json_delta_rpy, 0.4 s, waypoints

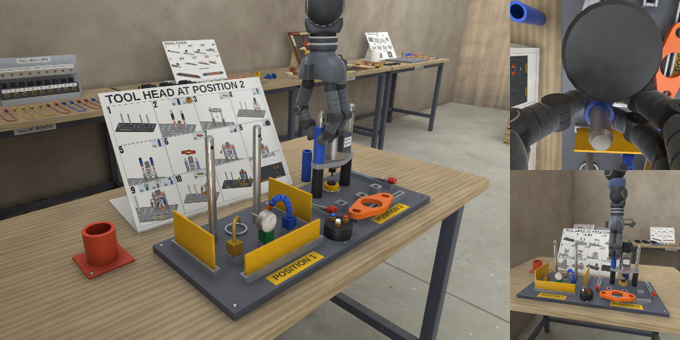R 838 -270 972, -1 -1 -100, -98 -19 1, 18, tips 0 -21 176, 15 20 178, -15 20 178. Base. Camera 180 291 1213, 80 -48 -36, -51 -86 0

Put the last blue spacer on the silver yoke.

{"arm": {"position": {"x": 14.2, "y": -0.3, "z": 121.8}, "rotation": {"roll": 0.2, "pitch": -0.2, "yaw": 0.0}, "grip": 0.22, "thumb": {"thumb_x": 0.0, "thumb_y": -7.6, "thumb_z": 0.0}, "index": {"index_x": 0.0, "index_y": 7.5, "index_z": 0.0}, "middle": {"middle_x": 0.0, "middle_y": 7.6, "middle_z": 0.0}}}
